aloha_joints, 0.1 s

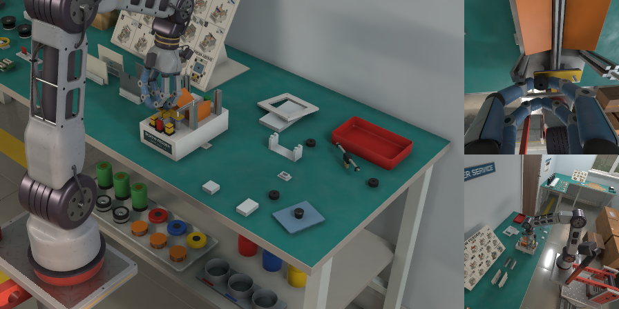R joints -8 6 113 3 76 100, 679 61 119, -26 1 -97, -5 -100 1, 18, tips 18 -17 146, 18 16 146, -18 5 142, -18 -6 142. Torso joints 156. Base. Camera -389 -1053 1100, 62 51 -59, 64 -76 2
[-0.138, 0.097, 1.966, 0.044, 1.335, 1.749, 0.14, 0.018, -0.017, 0.146, 0.018, 0.016, 0.146, -0.018, 0.005, 0.142, -0.018, -0.006, 0.142, 0.156, 0.000, 0.000, 0.000]

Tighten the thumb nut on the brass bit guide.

[-0.138, 0.098, 1.968, 0.044, 1.333, 1.750, 0.04, 0.018, -0.016, 0.146, 0.018, 0.015, 0.146, -0.018, 0.004, 0.142, -0.018, -0.005, 0.142, 0.155, 0.000, 0.000, 0.000]
